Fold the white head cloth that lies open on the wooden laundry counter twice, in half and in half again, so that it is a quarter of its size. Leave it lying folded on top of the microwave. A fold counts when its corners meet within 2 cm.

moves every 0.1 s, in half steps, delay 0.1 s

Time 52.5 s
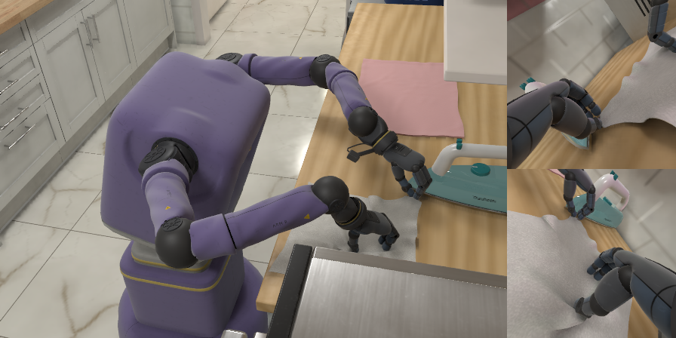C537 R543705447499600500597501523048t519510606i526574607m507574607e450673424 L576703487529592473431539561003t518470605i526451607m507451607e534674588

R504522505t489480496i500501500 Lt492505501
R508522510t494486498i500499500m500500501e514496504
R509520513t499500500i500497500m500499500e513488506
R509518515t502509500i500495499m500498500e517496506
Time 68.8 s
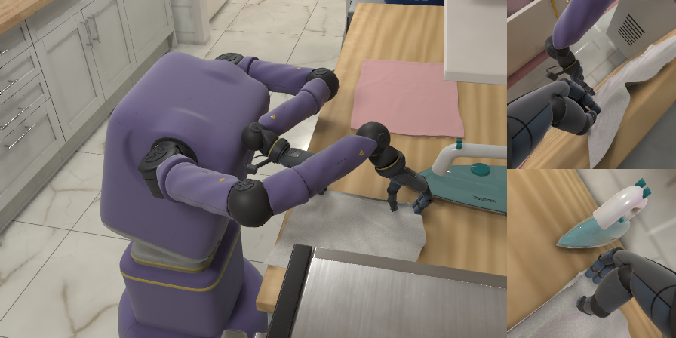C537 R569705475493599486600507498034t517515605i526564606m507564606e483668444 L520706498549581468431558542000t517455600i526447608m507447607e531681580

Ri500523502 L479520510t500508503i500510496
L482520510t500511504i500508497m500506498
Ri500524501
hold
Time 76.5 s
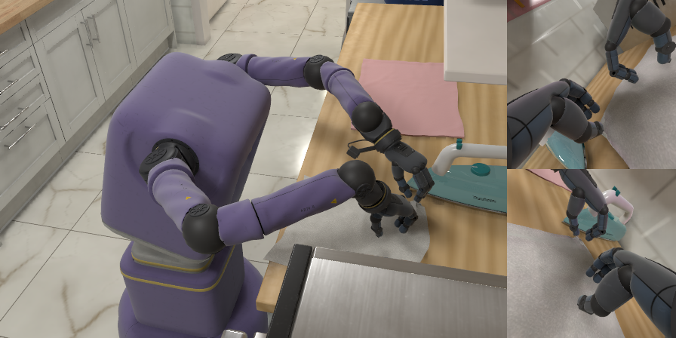C537 R557702454499600500595501532035t517516605i526567606m507567606e464670430 L574700479523594474436535568012t517475605i526447606m507447606e529672579

R516518508 L512516500t500497500
Rt500497500 Lt500496500
L498498503i500501500m500501500
Lt500499500i500502500
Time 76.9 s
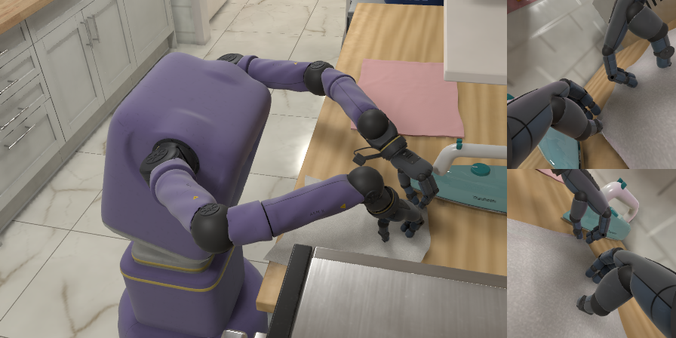C537 R559705455499600500594501533036t517515606i526566607m507566607e466670430 L576702478524593474436536568005t517471605i526450606m507450606e529674578

Lt500493498i500506498m500503499
Lt500499500i500501500m500501500
R498500503 L498502506t500494498i500504498m500502499
R498506503 L498510511t499503501i500499501m500499501
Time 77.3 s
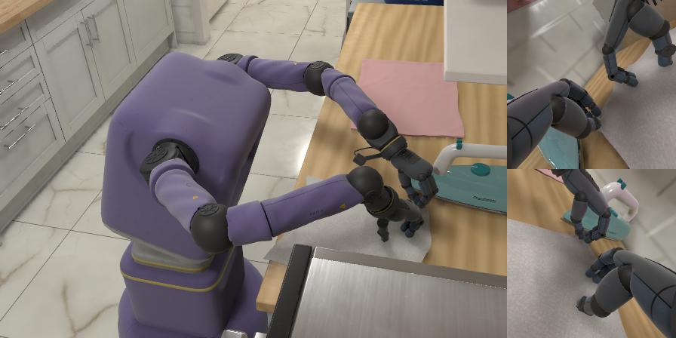C537 R559705455500600500595500533036t517514605i526566607m507566607e466670430 L577703478524593474436536568000t517468605i526453606m507453606e529674578

R499510502 L498514511t499501501i500498501m500498501
R499514502 L498514506
R499518502 L500516504t499504502
R497522501 L502518504502500501500t499506502
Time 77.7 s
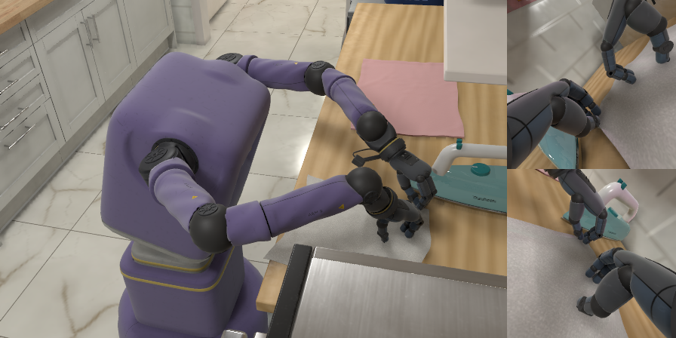C537 R559705455500600500595500533036t516514605i526566607m507566607e465671430 L576704479524593473436536568000t517464604i526451607m507451607e530675579

R495524497 L503520502t500508503
R490526489 L502522501t499510503
R489528484t501500501 L502524501t499512504
R487528480 L503524499t499514504
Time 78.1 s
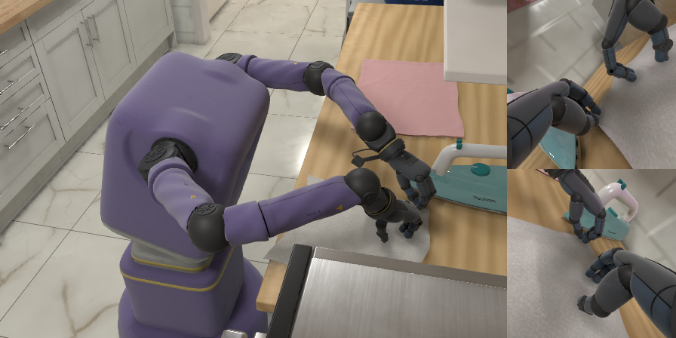C537 R558705454501600500594499533034t518518605i526567607m507567607e465671430 L576704480524593473436536568000t517461603i526451607m507451607e530676580

R485528476t499496502i500499500 Lt499516504
R484528473t498493502 L504526498t499518504
R485530471t496490502 Lt498519505
R484530473t495488502i500498500m500498500 L503526499t498521505
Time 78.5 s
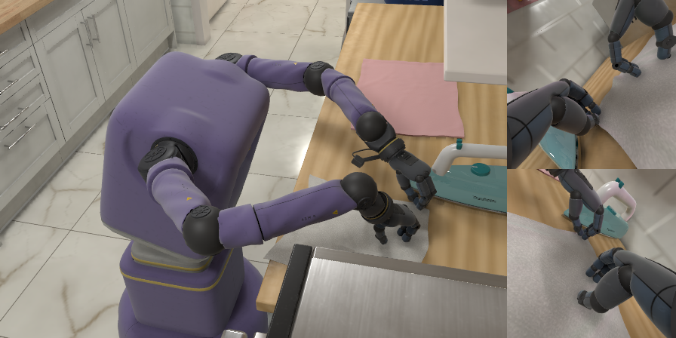C537 R556705451501600501594499533029t521523605i526567607m507567607e463672429 L576704480524593473436537568000t518462603i526451607m507451607e530676579

R484528473t494485502i500498500m500498500 Lt498522505
R484528473t493483501 L503526499t498524504
R484528473t492481501m500498500 Lt498525504
R484528473t491479500i500501500 L503526499t498526504
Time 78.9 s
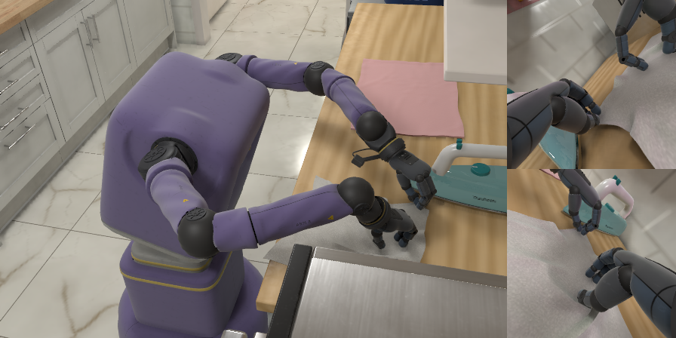C537 R554705448501600501594499533027t521524605i526566607m507566607e460672427 L576704480524593472436537568000t518462604i526451607m507451607e530676579

R485528476t490477500 Lt498527504
R487528480498502503500t490476500 Lt497528503
Rt490476500i500499500 L502526501t496529503
Rt489474499 Lt495530503
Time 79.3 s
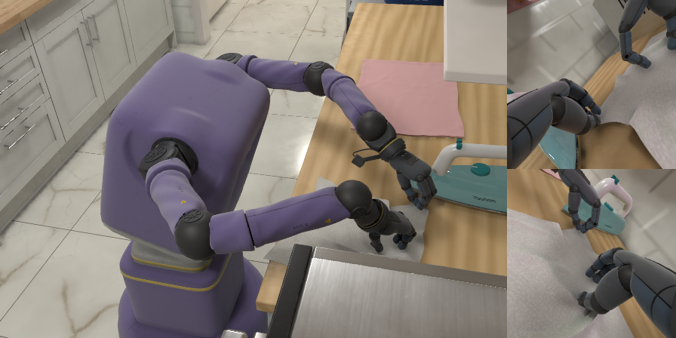C537 R553705447501600501595499533029t520522605i526566607m507566607e459673427 L576704479524593472436537568000t519463604i526451607m507451607e530676579

Rt489473499 Lt495531503
Rt488472499 Lt494532503
Rt491474499
Rt496493500i500496499m500498499 Lt493532503
Rt498503499i500492498m500496499
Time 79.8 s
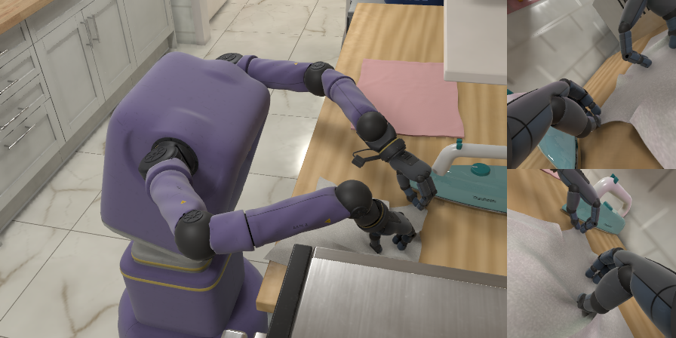C537 R553705446501600501595499532031t519519605i526565607m507565607e459672427 L576704479524593472436537568000t519465604i526451607m507451607e530676579

Rt499509498i500488497m500494499 Lt493532503
Rm500494499 Lt493532503
Rt498500501i500491499m500495500 Lt493533503
Rt498496501i500493499
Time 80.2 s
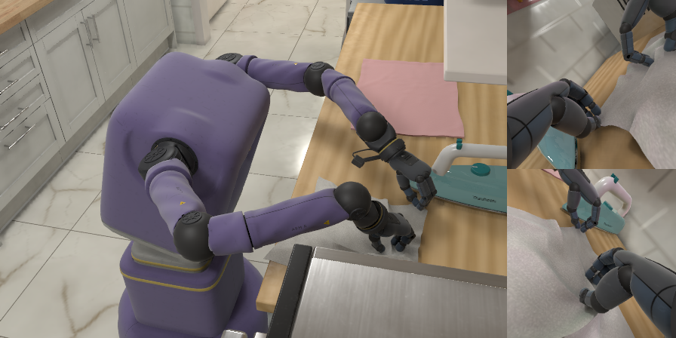C537 R553706446502600501595498532019t519528603i526562605m507562605e458673427 L576704479524593472437537568000t518466604i526451607m507451607e530676579

Rt498494502i500494500 L503528507t492533502
R492526490t498492502i500495500
R490530486t498492502i500496500
R486532481t498491502m500497500
R482534477i500496500 Lt491534502
R482536472m500496500
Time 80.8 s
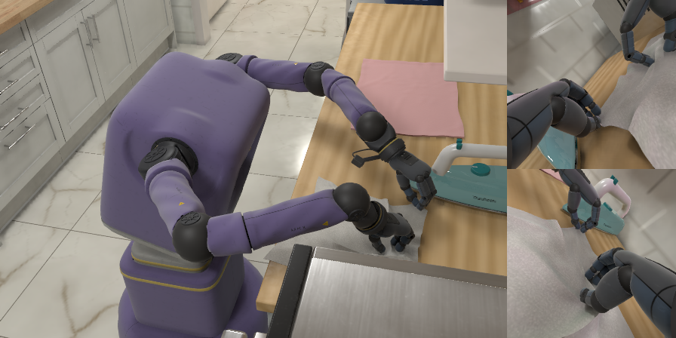C537 R552706445503600501594497533020t519527603i526563606m507563606e457673426 L576704479524593472437537568000t518466604i526451607m507451607e530676579

R482538469t497491502
R482538469t497491502 Lt490534501
R481540467i500493499 L507530507
R480540464 Lt489532500
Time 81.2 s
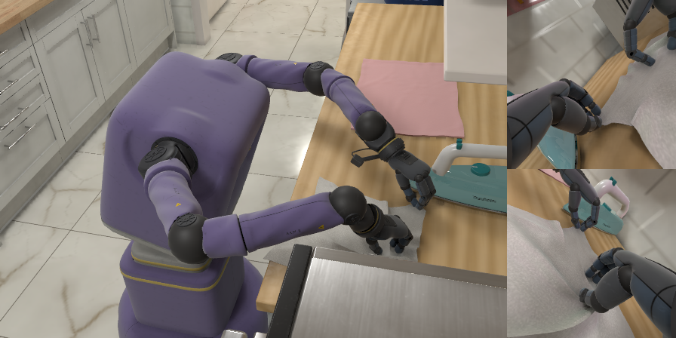C537 R551706444504600502594496534024t520527604i526566607m507566607e456674425 L575703479524593471437537568000t520467606i526451607m507451607e530676579

R479540463 Lt488531500
R480540464 Lt486529500
R483540470 Lt484528501
Rt496490502 Lt483528502
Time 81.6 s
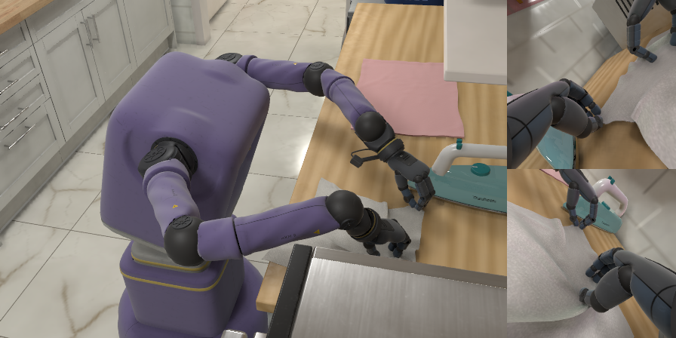C537 R549706441504600502594495534025t521527603i526567607m507567607e454674425 L575704479524593471437537568001t522467604i526451607m507451607e530676579

Lt482528502
Lt481528502
Rm500491499 Lt481528502
R492540486 Lt480528501
R499538494 L514526511t480528501
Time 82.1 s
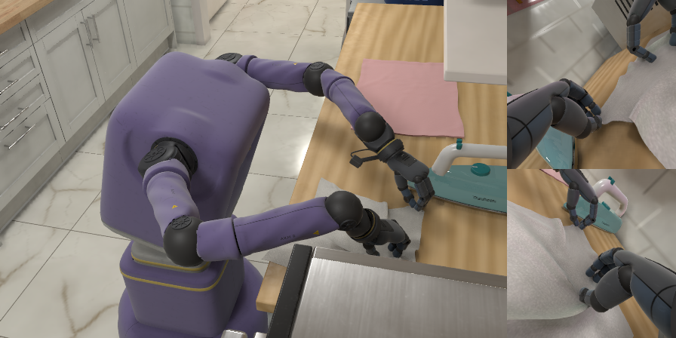C537 R549706441504600502594495534025t520527604i526568607m507568607e454674425 L575704478523593471437537568000t520467604i526451607m507451607e529676579

R505536503e515490507 L515526510t480528500
R509534513 Lt480528500
R509534515 L516524512
R511532519
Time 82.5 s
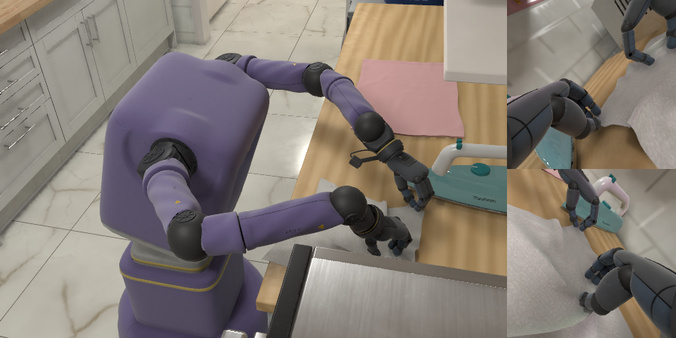C537 R551705444502600501595498532025t516520604i526561606m507561606e457671427 L574703478523593472437537568002t516468604i526451607m507451607e529676578

R514530523 L516522512
R516528527 L516522515t484526500
R514526526 L512522510t486524500
R513526527 L511522509
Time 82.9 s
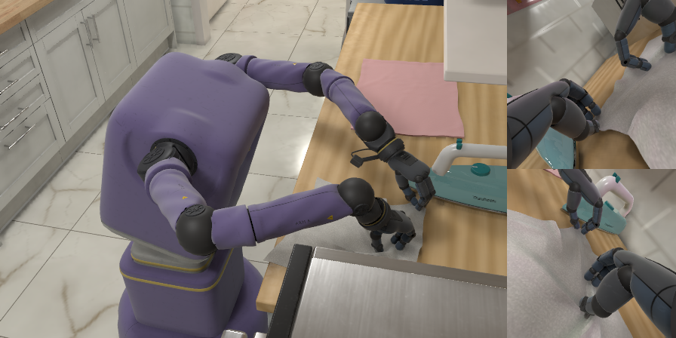C537 R555705448500600499595500532027t513515605i526558606m507558606e461669429 L575703478524593472436536568004t512470605i526451607m507451607e529676578

R513524527 Lt489522501
R513522527 L510520511t491521501
R509522520 L510508511t493520502
L506494509t495519502
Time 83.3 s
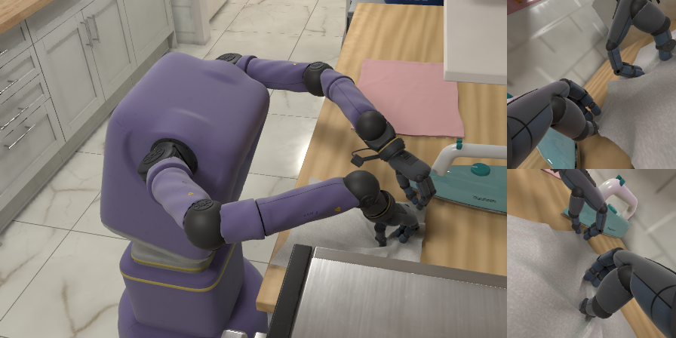C537 R557705453499600499595501532029t512513605i526557606m507557606e464668430 L576703479524593473436536568007t509474606i526451607m507451607e529675578

L493478507t498516501
L480466509t501509500
L473462513t505496500
L469470516t508484500
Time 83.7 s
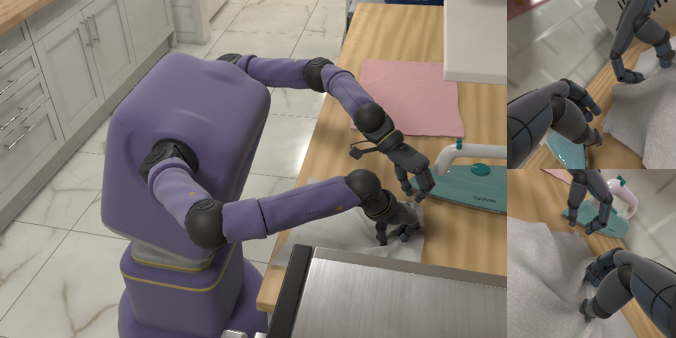C537 R558705453499600499595501532030t512512605i526557606m507557606e464668430 L574697480524594474436535568021t508488607i526451607m507451607e529673580

R500522504 L478484512t508483499
Lt506487499
L499500502
Lt501497499
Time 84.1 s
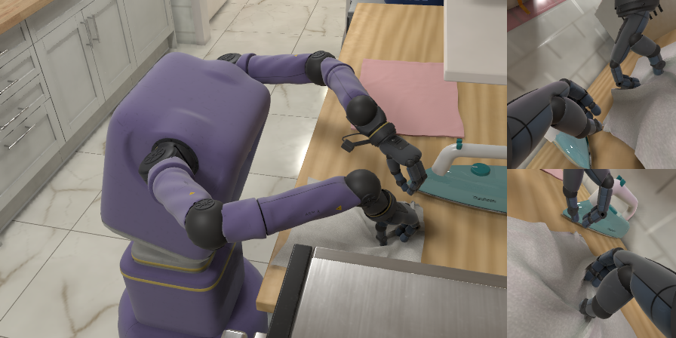C537 R558705453499600499595501532030t512512605i526557606m507557606e464668430 L570694482524594474436535568004t516471606i526451607m507451607e531669583

R498522503 L499500502
hold
hold
L500502500
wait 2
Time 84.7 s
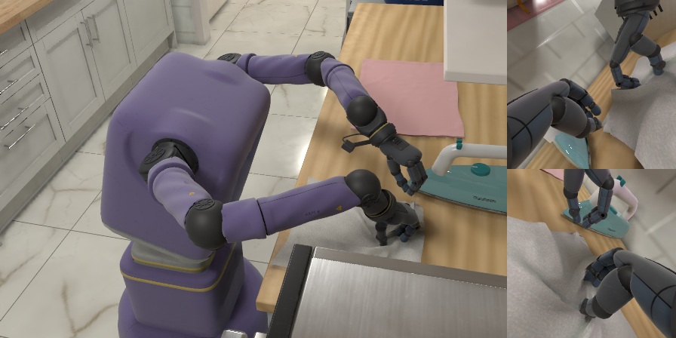C537 R558705453499600499595501532029t512512605i526557606m507557606e464668430 L570695481524594474436535568003t517469606i526451607m507451607e530670583

hold
R503518502 L479488515e504484517
R510516499 L457476527e508470536
R514516497 L441464536
R518514495 L429464540501498503500t500503500i500496500m500496500
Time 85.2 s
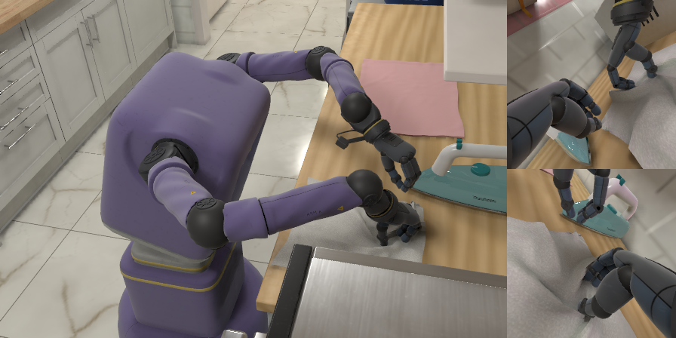C537 R559705452499600499595501532030t514512605i526557606m507557606e465668431 L566692484524593474436536568003t517469606i526451607m507451607e531666587

R516514494 L422464540505490508500
R513510494 L420468539509484513500t500505500i500495500m500495500e487456513
R505490496e511508505 L426478534511480516500t500508500i500492500m500492500e479460499
R495464497501502498500e502494504 L434484529513476517500t500505500i500495500m500495500e477468488
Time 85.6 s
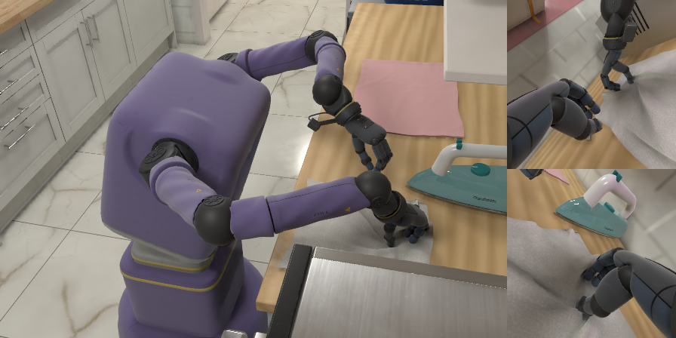C537 R562705451499600500595501532028t517515606i526558606m507558606e468668433 L548685494520596480429529564011t517473606i526446607m507446607e530655593

R481442497501506498500 L436488526513474517500t500511500i500490500m500490500e475472479
R463438495500512500500t500498500i500508500m500508500 L438488527511474519500t500504500i500496500m500496500
R498498503500500500500 L501496503498502499500t500513500i500488500m500488500
R517524506
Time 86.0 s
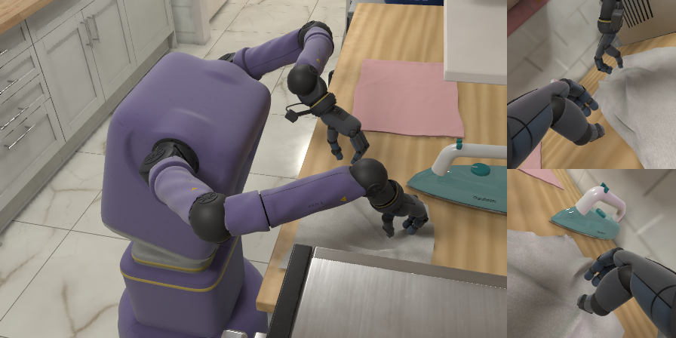C537 R558695449500600500596500527030t517516606i526562606m507562606e465665432 L535682499511599490416515552028t516482606i526437607m507437607e526651591

hold
R496494502
hold
Lt500499500i500501500m500501500
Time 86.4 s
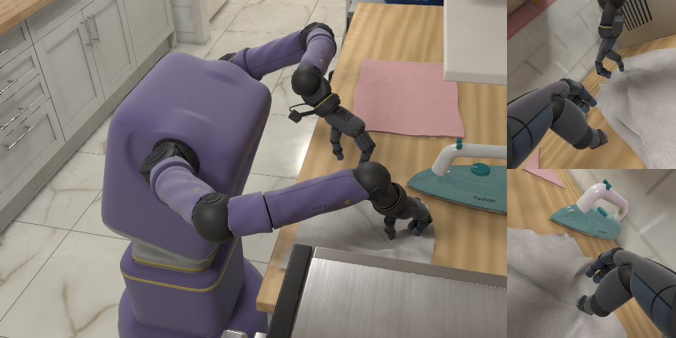C537 R561699450499600500595501530036t517515606i526566606m507566606e466666432 L539683497515598487420520556046t516491606i526429607m507429607e527652591

R490484501i500499500m500499500 L494500506502496501500
R473458497500502500500t500499500i500501500m500501500 L485498509504492505500t501500500i500500499m500500499
R449444494500508500500 L476494508505492508500
R431446494500516500500t500497500i500502500m500502500 L477496509505492508500t500502500i500498500m500498500
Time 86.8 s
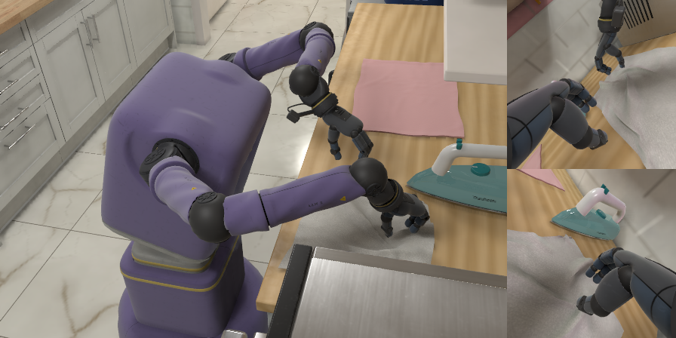C537 R557693449499600500596501529036t517515606i526566606m507566606e462663431 L537683498513599489417517554045t517490606i526429606m507429606e526651590

R418460491498526499500i500502500m500502500 L479496510506490506500i500499500m500499500
R407474490500532500500t500497500i500502500m500502500 L478496512506490506500t500502500i500498500m500498500
R402482490500534500500t500497500i500503500m500503500e419516474 L476494511505490508500i500499500m500499500
R400486489499536502500e430524479 L476494511505490508500i500498500m500498500
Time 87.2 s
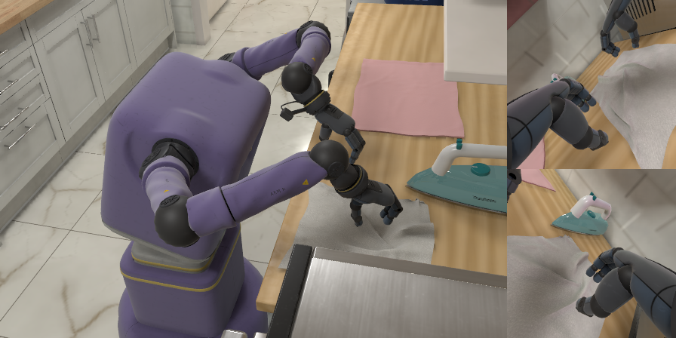C537 R541686447500600500599500512041t517512606i526568606m507568606e448662426 L533682500509599493414511549048t517492606i526428606m507428606e525649589

R403486488499536502500t500497500i500503500m500503500 L476496511505490508500t500501500i500499500m500499500e487486494
R403486488500536500500 L476496511503490507500t500501500i500499500m500499500e485484493
R404486491500536500500t500497500i500503500m500503500 L480496509504492505500e488490492
R408488491499534502500 L485498509504494505500t500502500i500499500m500499500
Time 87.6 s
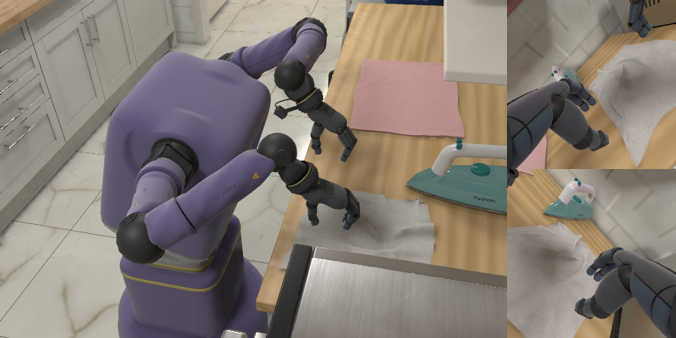C537 R517683444501600500598499481047t516509606i526572606m507572606e428670422 L527682502504600497409504542050t517493606i526427606m507427606e521646587

R424488492499528502500t500497500i500503500m500503500 L486496508502494504500
R444490495501520503500 L486496508502494504500t500501500
R468492498502512501500 L490496505502496504500
R487496501
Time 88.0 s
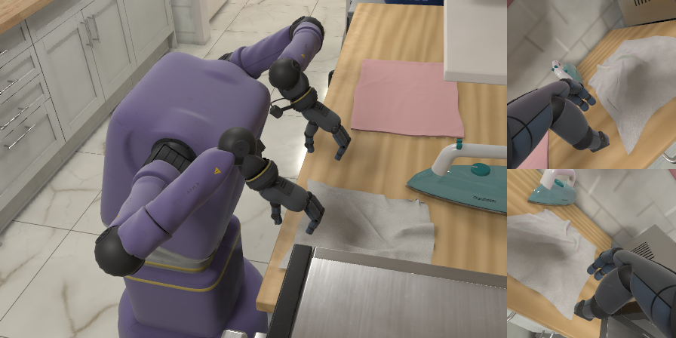C537 R503682442500600500593500463053t516506606i526574606m507574606e421675422 L524682503500600500407500538052t517494606i526426606m507426606e520645586

hold
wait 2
L498498503
L498496503
hold
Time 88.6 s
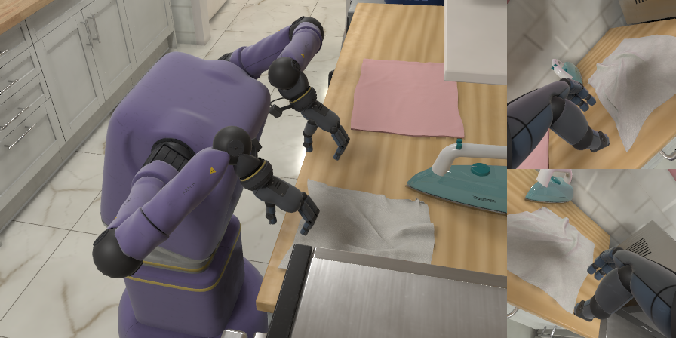C537 R502682442500600500593500462053t516506606i526575606m507575606e421675422 L524681503500600500407500538052t517494606i526426606m507426606e520645586

L500496504
hold
hold
R520506494499498502500 L517508487
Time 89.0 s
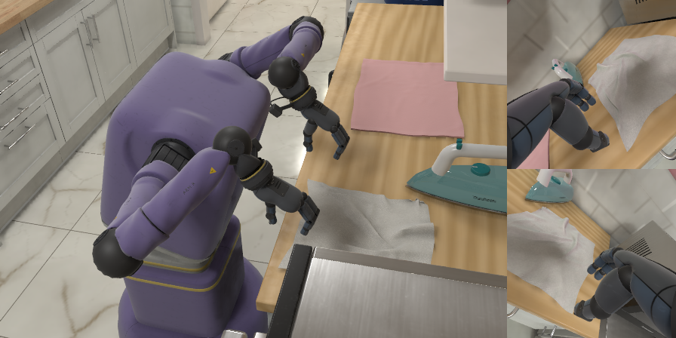C537 R502682442500600500593500462053t516506606i526575606m507575606e421675422 L524681503500600500407500538052t517494606i526426606m507426606e520645586

R543516485499496502500 L536520473500498500500
R563526479500494500500 L548530462
R573530475499492497500 L554532456498498499500
R575532475499492497500 L556534457498496499500
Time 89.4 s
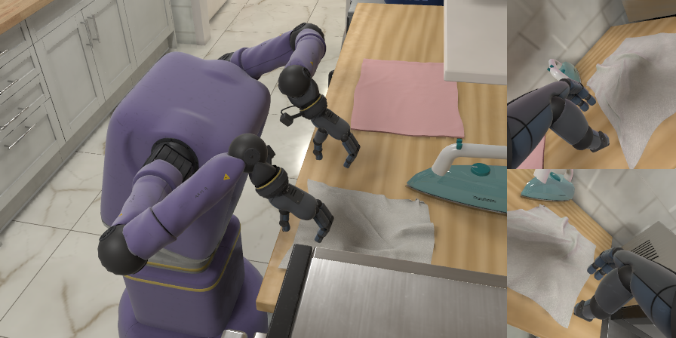C537 R513686438499600500594501466053t516506606i526575606m507575606e427672422 L533686496500600501407499537052t517494606i526426606m507426606e520651580

R573534475498494499500 L552538462
R561534479498496499500e542496501 L546538468e488534464
R546534487 L539536475499498497500e490530467
R534536491501498498500 L528534482
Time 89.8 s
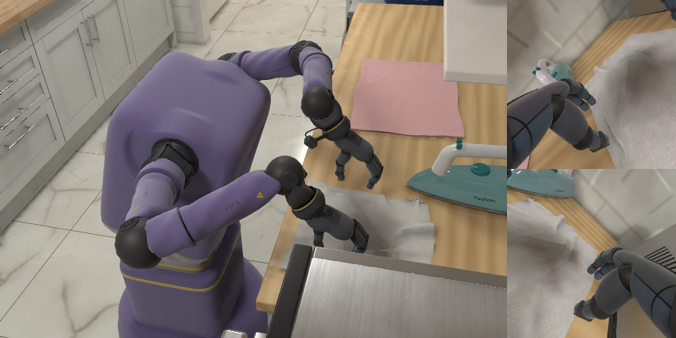C537 R526694433499600499595500469053t516506606i526575606m507575606e433670422 L543694489499600500406499535052t517494606i526426606m507426606e519657573

R526534493 L521534490
R517530496498498499500 L516530494e506540487
R510526499 L511528498
R506514502 L504518500
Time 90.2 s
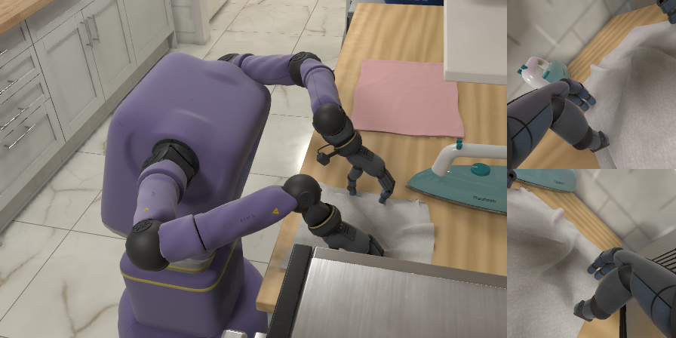C537 R533703431500600499596500471053t516506606i526575606m507575606e437671422 L549703485500600500406500534052t517494606i526426606m507426606e519665569

hold
R499498502
hold
hold
hold
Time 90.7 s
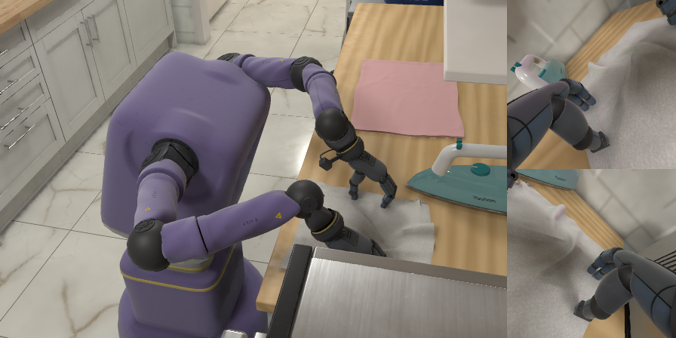C537 R534704431500600499596500471053t516506606i526575606m507575606e437672422 L549704485500600500406500534053t517495606i526426606m507426606e519666569

R498498503 L498500503
R498500503 L498502503t500499500
R498502503
R499504502
R499504502
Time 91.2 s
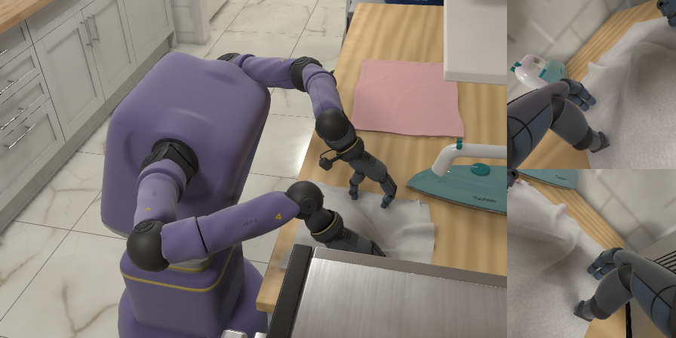C537 R533705431500600499596500471053t516506606i526575606m507575606e437672422 L549704485500600500406500534053t517495606i526426606m507426606e519666569

R499506502
L498504503t500498500
Rt501501500
Rt501507500i500496500m500498500 Lt500494500i500504500m500502500
Rt501519499i500487499m500493500 Lt501481499i500513499m500507500
Rt502531495i500479496m500488499 Lt502469495i500521496m500512499
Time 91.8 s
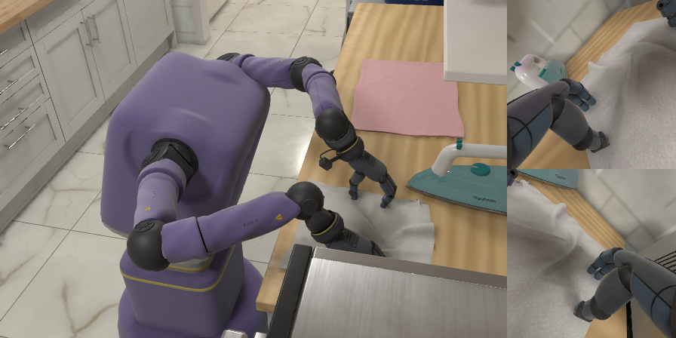C537 R533705431500600499596500471048t516508605i526572606m507572606e438672422 L549704485500600500406500534047t517492606i526429606m507429606e519666569

Rt503533493i500478495m500488499 L499502502t502468493i500522495m500512498
Rt503527492i500480494m500489498 Lt502474492i500520494m500511498
Rt501511497i500487497m500494500 L498500503t501490497i500513497m500506500
Rt499498502i500494500m500499502 Lt499503502i500506500m500501502
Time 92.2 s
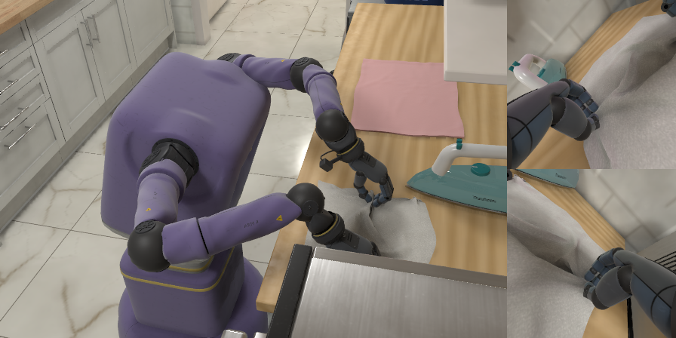C537 R534706431500600499596500471000t519541599i526553603m507553603e437672422 L550705485500600500406500534000t519461599i526447603m507447603e519666569

Rt499492504i500498501 L497500505t499507504i500502501
R496502502t499492504i500499502 Lt499507503i500501501m500498502
R498504503t499494503i500500501m500502502 L496502502t499506503i500500501m500498502
R498506503t499495502i500500501 L497504501i500500501
